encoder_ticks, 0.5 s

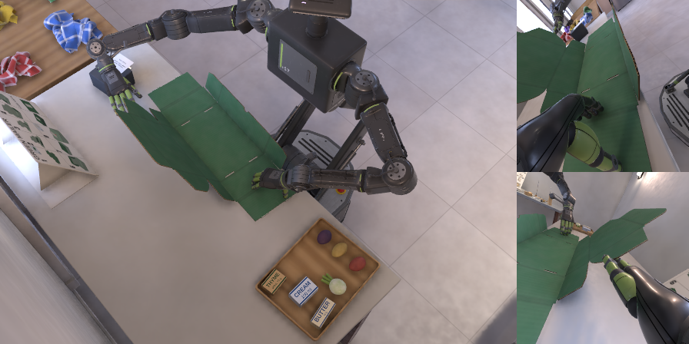R joints 61 52 -48 37 123 -98 -82, 499 -411 858, -10 41 -91, 38 86 34, 30, tips 55 104 74, 27 144 97, 4 154 102, -18 145 97, -40 123 85. L joints 90 64 -115 122 93 -33 -28, 360 159 796, 3 -1 -100, -22 97 -1, 88, tips 15 5 125, 21 -98 125, 4 -98 125, -13 -99 121, -28 -97 106. Torso joints 348. Base. Camera 1056 772 2506, -36 -35 -87, -71 70 1
2748,2642,1502,2466,3446,933,1117,30,55,104,74,27,144,97,4,154,102,-18,145,97,-40,123,85,3075,2771,739,3434,3105,1671,1733,88,15,5,125,21,-98,125,4,-98,125,-13,-99,121,-28,-97,106,348,0,0,2048

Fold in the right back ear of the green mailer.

2681,2707,1455,2615,3359,1006,1220,30,55,104,74,27,143,96,4,153,102,-18,144,98,-40,123,85,3068,2752,722,3419,3082,1655,1757,89,16,7,125,21,-98,125,4,-97,128,-12,-99,122,-28,-99,106,348,0,0,2048
